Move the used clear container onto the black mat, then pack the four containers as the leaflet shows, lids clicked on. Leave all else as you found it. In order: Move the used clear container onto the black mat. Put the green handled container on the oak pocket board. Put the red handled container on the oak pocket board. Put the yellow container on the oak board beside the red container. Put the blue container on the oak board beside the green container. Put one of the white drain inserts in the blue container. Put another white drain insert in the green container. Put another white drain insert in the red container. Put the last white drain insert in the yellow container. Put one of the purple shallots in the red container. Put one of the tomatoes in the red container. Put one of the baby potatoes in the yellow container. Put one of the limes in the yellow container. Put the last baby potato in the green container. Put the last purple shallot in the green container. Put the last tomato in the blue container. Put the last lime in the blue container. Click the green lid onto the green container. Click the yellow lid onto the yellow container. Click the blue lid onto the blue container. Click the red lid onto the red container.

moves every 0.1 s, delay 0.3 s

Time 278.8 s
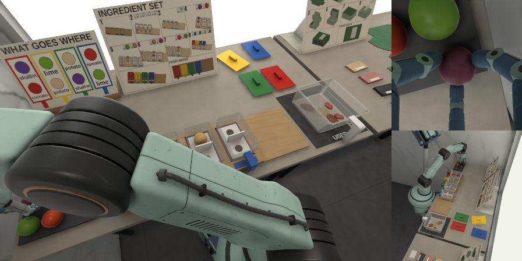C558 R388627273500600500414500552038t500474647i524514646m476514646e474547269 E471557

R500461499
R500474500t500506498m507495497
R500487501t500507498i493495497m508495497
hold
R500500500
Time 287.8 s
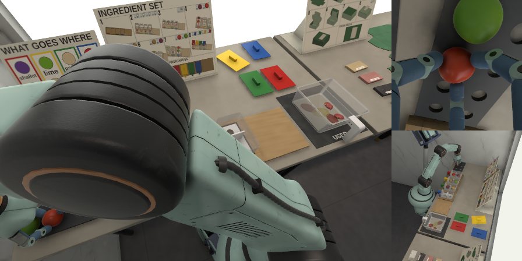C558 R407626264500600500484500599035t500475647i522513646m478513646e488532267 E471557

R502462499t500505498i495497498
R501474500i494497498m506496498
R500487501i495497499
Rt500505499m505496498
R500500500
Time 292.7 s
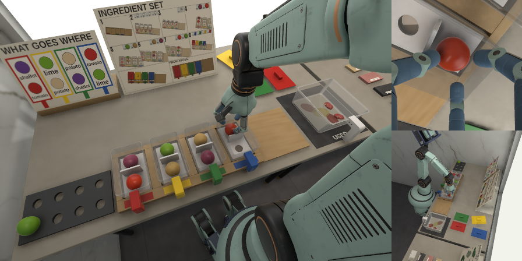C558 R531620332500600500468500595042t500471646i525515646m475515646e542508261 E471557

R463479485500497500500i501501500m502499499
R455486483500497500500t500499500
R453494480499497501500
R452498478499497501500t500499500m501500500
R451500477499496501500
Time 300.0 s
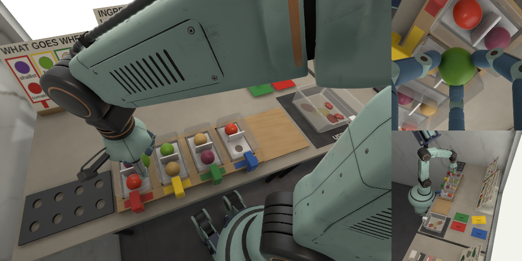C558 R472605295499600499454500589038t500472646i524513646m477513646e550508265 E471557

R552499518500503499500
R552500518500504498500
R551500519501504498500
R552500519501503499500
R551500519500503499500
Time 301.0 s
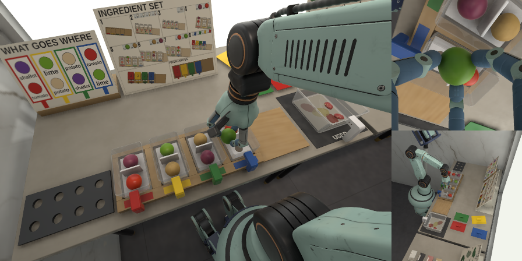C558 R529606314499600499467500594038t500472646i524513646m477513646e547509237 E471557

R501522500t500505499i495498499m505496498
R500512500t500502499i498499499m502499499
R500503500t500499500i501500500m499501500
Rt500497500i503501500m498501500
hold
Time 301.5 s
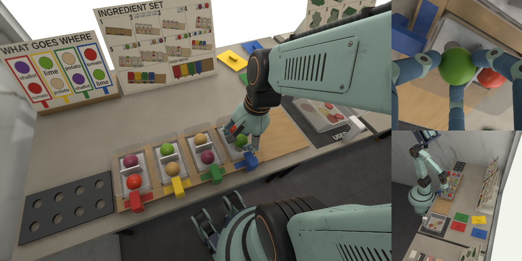C558 R536620315499600500468500595038t500473646i524513646m477513646e544508244 E471557

hold
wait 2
R500501500t500495500i504502500m497502500
R500500500t500494500i505502500m496502500
Rt500493501i505502501
Ri505502501
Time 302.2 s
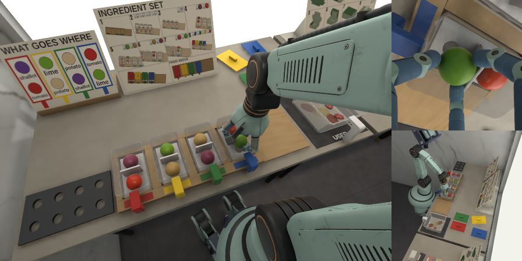C558 R536620316499600501468499595041t500472646i524513645m475514646e544508244 E471557

Rt500494501i505502501m496502500
R500500499t500493502i506502502m496502501
hold
Rt500493502i506502501
R500499500m496501501
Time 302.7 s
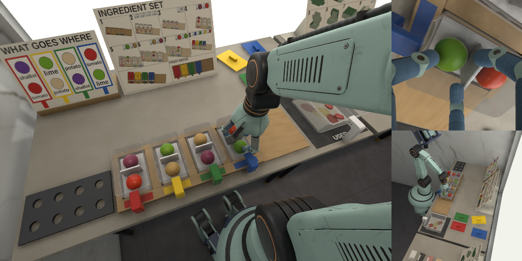C558 R536620316500600500468500595044t500470645i526514645m474515646e545508244 E471557

R501488504t500493501
R502477511t500493501i505502501
R505476527t500499500i499500500m499500500
R507483542i500502500m501500500
R509491551t500505499i495499499m506498499
R511498552i497500500m502500500
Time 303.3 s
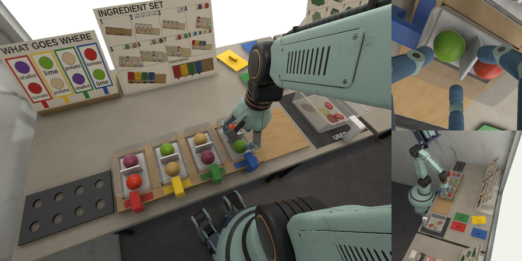C558 R536613320500600500468499595055t500462647i532516646m470516647e543508246 E471557

R516501550t500504499i496498499m504498499
R519501549t500502500i499500500m499500500
R521501550t500502500i497498500m504498499
R522501551t500499501i501501501m499500501
R523501549501499499500t500503499i496498499m504498499
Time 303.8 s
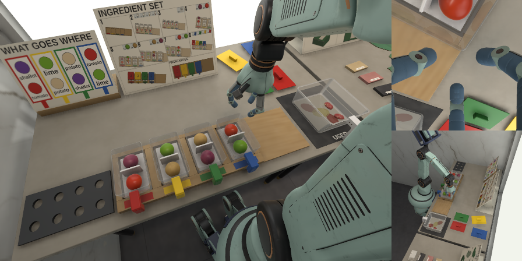C558 R543610346499600499468500595047t500467646i527516646m474515646e540510271 E471557

R525501547t500501500i500500501m499500500
R525502547t500504499i495497499m504498499
R525503547t500499501i501500501m499501501
R524508546t500503499i496498498m504498499
R521514542t500500501i502501501m498501501
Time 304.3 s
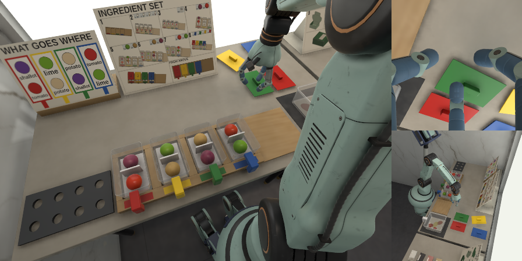C558 R556610373500600499467501595043t500470646i526515646m476514646e545518296 E471557

R514518530
R507519517501500500500m497502501
R503512506
R501504502
hold
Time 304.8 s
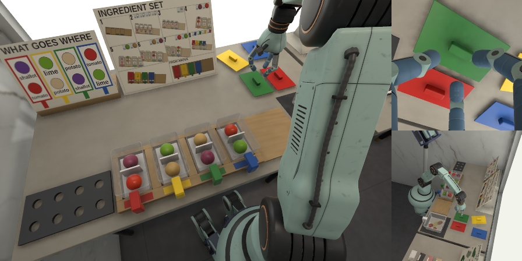C558 R566617394500600499467501595042t500471647i525514647m476514647e550529313 E471557

hold
R499509499i499500500
R500519498500499500500
R500523499
R501522500t500506500i495497500m505497500
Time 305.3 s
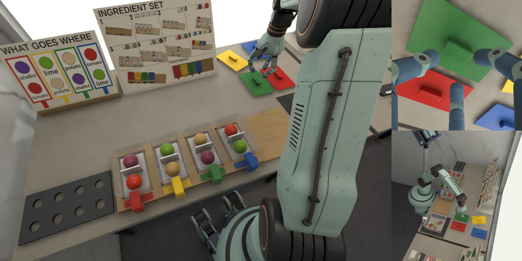C558 R567620395500600500467500595043t500471647i526515647m475515647e550530314 E471557

R500521500
R500516500t500506500i495497500
R500509500t500506500i495497500m505497500
Rt500506500i495497500m505497500
Rt500501500i495497500
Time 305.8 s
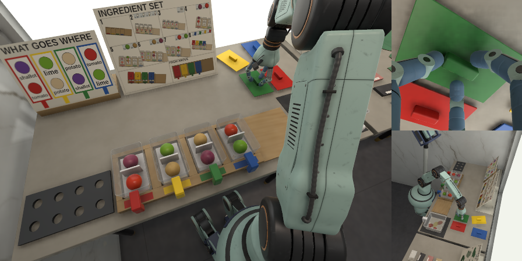C558 R567632395500600500467500594032t500476647i521512647m479512647e551533318 E471557

Ri495497500m505497500
Ri495497500m505497500
Ri495497500m505497500
Ri494497499m501500499
R500503499t500508497i491496496m509496496
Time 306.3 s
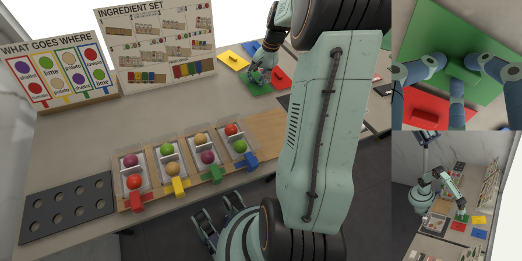C558 R567632395500600500466500594022t500478647i516508647m485509647e551533318 E471557

Rt500520490i478488485m522488485
Rt500529483i467482473m534481473
Rt500530482i465480470m536480469
Ri466481471m535481471
R500499500t500528483
R500488500
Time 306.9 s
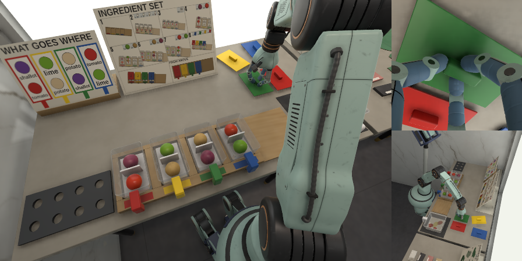C558 R567632395500600500467500594016t500481646i512506646m487507646e551533318 E471557

R500475500
R500462500
R500455500
R500462500
R500474499
R500487500
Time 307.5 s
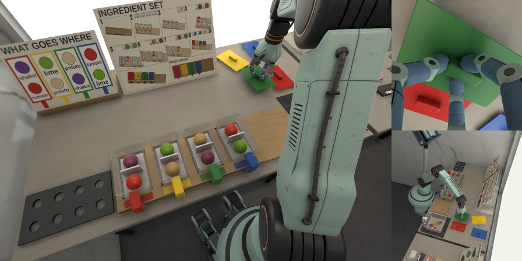C558 R567620395500600500467500594015t500482645i512506646m487507646e550529313 E471557

R500496500
hold
R500500500
R499500499
R491499491
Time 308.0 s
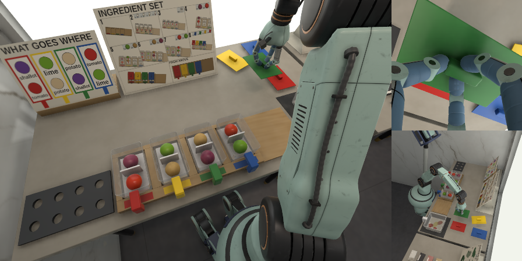C558 R567610394500600500467500594015t500482645i512506646m487507646e550527311 E471557

R482499481500500499500
R473499472
R466499467500500499500
R465499463500500498500
R467499462t500527484i465482470m535481470
R468500461499500499500
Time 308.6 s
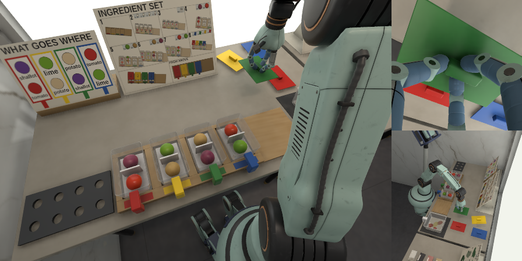C558 R558610385501600500467500594015t500482645i512506646m487507646e544520301 E471557

R469500460499500499500
R471500458499500499500
R473499457499500499500
R473499458
R472500458499500499500
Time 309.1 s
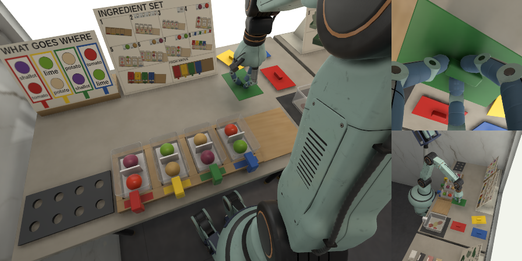C558 R540610363504600501467501594015t500482645i512507646m487507646e540512281 E471557

R473500457
R474499457
R475500456499501499500
R476500456
R477500457499500500500
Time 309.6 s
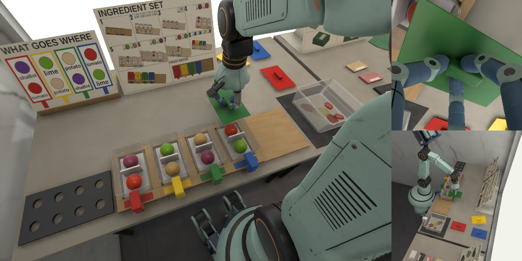C558 R525610339507600500467502594015t500482645i512507646m487507646e543508263 E471557

R479501458499500500500
R484500466499500500500
R490499475
R495499488499500500500
R498500496t500526485i465483470m535482470
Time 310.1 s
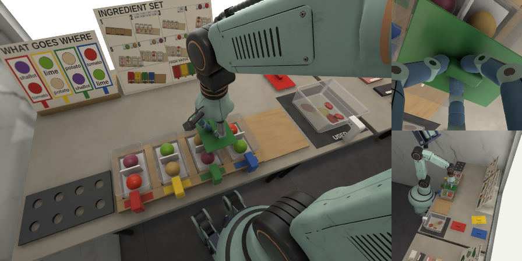C558 R512610316509600501467502594015t500482645i512507646m487507646e553508253 E471557

hold
hold
R498503499
R495506498499500501500
R495507498
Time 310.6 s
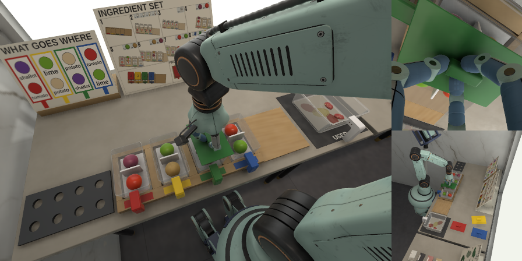C558 R511610311509600500467503594015t500483645i512507646m487507646e555508252 E471557

R496506498
R496504499
R495501501
R495500503
R495500503501500501500
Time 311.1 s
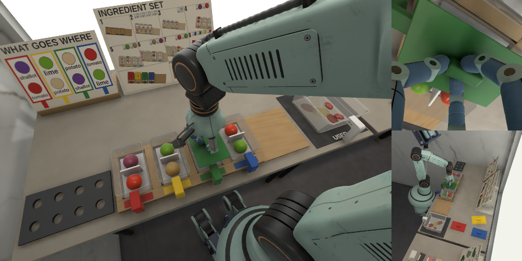C558 R508613310509600499467504594015t500483645i512507646m487507646e553508254 E471557

R498502501501500503500
R502504500501500505500
R502504500502500506500t500525485i464484470m536482469
R502504499502500505500
R502506499501500503500
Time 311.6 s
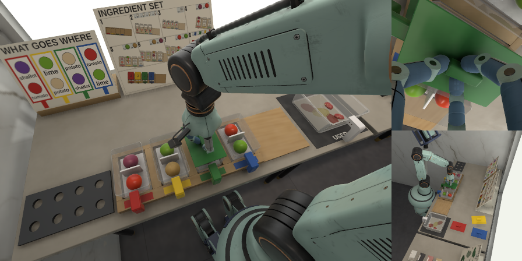C558 R506614311506600500467502594015t500483645i512507646m487507646e553508254 E471557

R502508499
hold
R501506499t500526484i466481471m534481471
R501502499
R502497499
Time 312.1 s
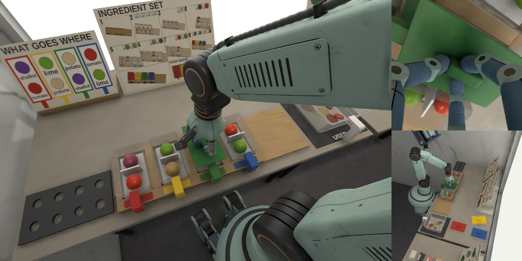C558 R507615311499600502467497594015t500483645i512507646m487507646e554508251 E471557

R501494499
R500491500
hold
hold
R500499500
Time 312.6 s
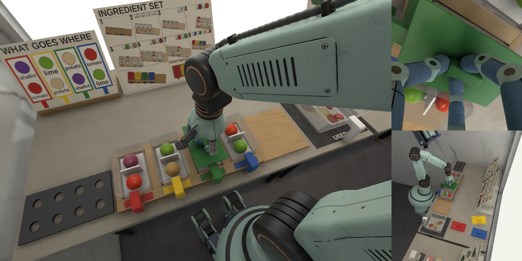C558 R508613310499600502467498594014t500483645i512507646m487507646e555508250 E471557

hold
R500500500t500520489i473485480m527485480
R500504500t500507497i490494495m510494495
R500507500t500499500i501500500m499500500
R500505500t500497500i502502500m498502500
Rt500496499i504503499m497503499
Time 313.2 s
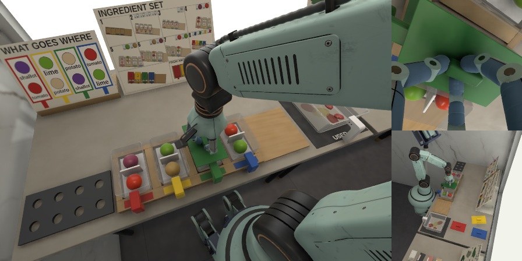C558 R508614311499600502467498594015t500482645i513507646m487507646e555508250 E471557

Rt500488500i513508500m488508500
Rt500489501i513508500m487508500
Rt500494502i509506501m491505501
Rt500499501i503502500m497502500
R500498500
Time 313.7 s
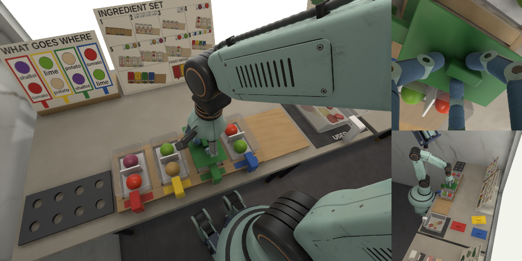C558 R508615311499600502467498594039t500471646i523513646m477513646e555508251 E471557

R503489502m501500500
R507478507
R517478518
R526484529499499500500
R527492537
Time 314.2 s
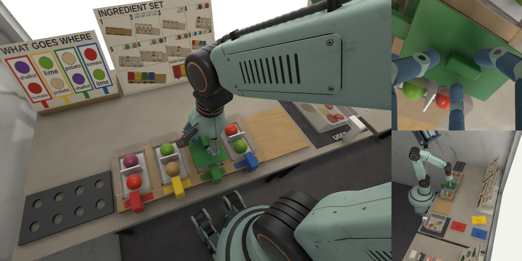C558 R509610312499600502467498594044t500470647i526515646m474515646e556508248 E471557

R526497543
R521500546500499499500
R517501549
R513502551
R511504550
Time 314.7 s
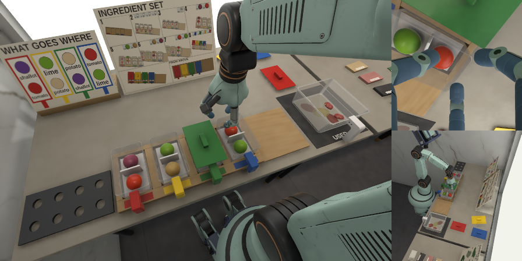C558 R522605332499600500466499594044t500470647i526515646m474515646e545508255 E471557

R509512548
R508520543501499499500
R505523528
R501521513
R499512503
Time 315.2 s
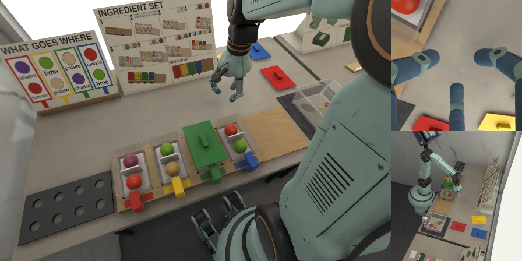C558 R529610358499600500465500594044t500470647i526515646m474515646e539512279 E471557

hold
R500501500
hold
hold
B500497502
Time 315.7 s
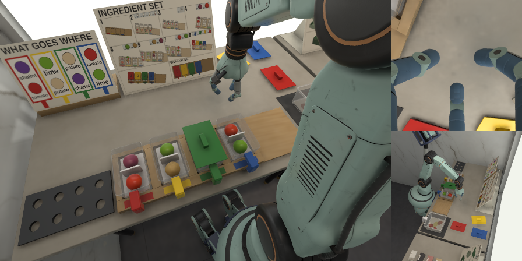C558 R529616361500600501464499593044t500470647i526515646m474515646e538513284 E471557

B500492507
B499486512
B499481516
B499476520
B500472524
B500469527
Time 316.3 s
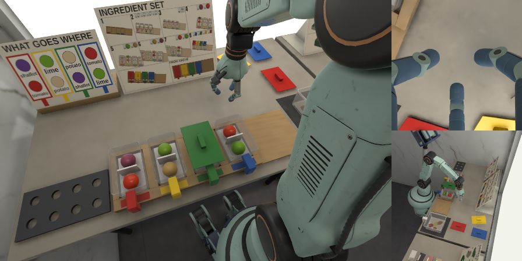C558 R529616362500600501464499593044t500470647i526515646m474515646e538513284 E471557

B499467529
B499466529
B499465529
B500465530
B500467528
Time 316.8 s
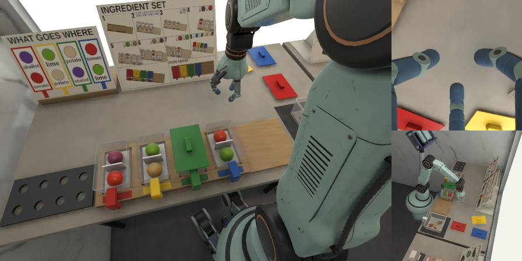C558 R529616361500600501464499593044t500470647i526515646m474515646e538513284 E471557

B500470526
B499473524
B499477520
B499482515
B500487511
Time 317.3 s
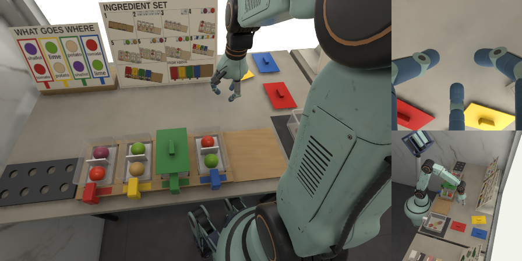C558 R529616361500600501464499593044t500470647i526515646m474515646e538513284 E471557

B500493506
hold
hold
hold
hold
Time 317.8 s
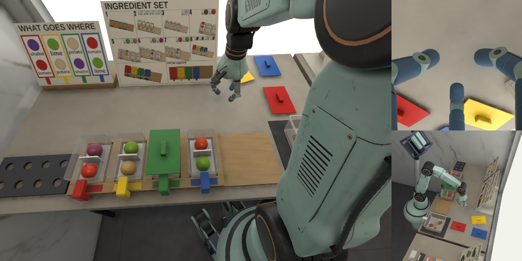C558 R529616361500600501464499593044t500470647i526515646m474515646e538513284 E471557

R507501511
R513502523500499500500
R518503535
R521503542500499500500
R522503546
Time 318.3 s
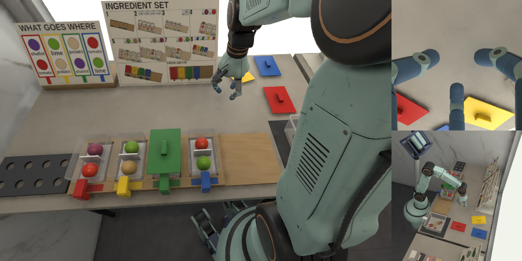C558 R532616366500600501464499593044t500470647i526515646m474515646e539515288 E471557

R520502547500499499500
R519503547
R518504547
R517504547
R514503545501499500500
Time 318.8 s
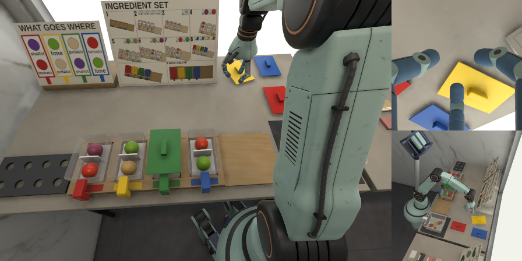C558 R543617391500600500462500593044t500470647i526515646m474515646e541526309 E471557

R510502536
R507501525
R503500513
hold
R500500500
